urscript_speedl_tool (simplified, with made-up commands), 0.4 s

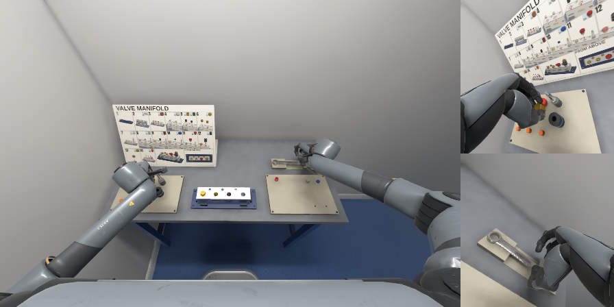R 350 691 512, 0 100 -1, 0 1 100, 16, tips 18 24 107, 26 69 109, 6 44 75, -13 40 66. L -329 620 355, 0 100 1, 50 1 -86, 12, tips 17 -34 123, 25 -62 124, 6 -62 124, -13 -42 57. Base. Head 0 52. Camera 752, 0 78 62, 100 0 0

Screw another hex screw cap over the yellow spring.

right: speedl(in_tool([0.000, 0.000, 0.000, 0.00, 0.00, 0.00]), a=5)
right: rq_move(213)
right: set_thumb([0.000, 0.000, 0.000])
right: set_index([0.000, 0.000, 0.000])
right: set_middle([0.000, 0.000, 0.000])
right: set_ring([0.000, 0.000, 0.000])
left: speedl(in_tool([0.168, 0.167, 0.014, 0.01, 0.00, -0.05]), a=5)
left: rq_move(255)
left: set_thumb([0.000, 0.000, 0.000])
left: set_index([0.000, 0.000, 0.000])
left: set_middle([0.000, 0.000, 0.000])
left: set_ring([0.000, 0.000, 0.000])
set_base([0.000, 0.000, 0.000])
set_head([0.00, 0.00])
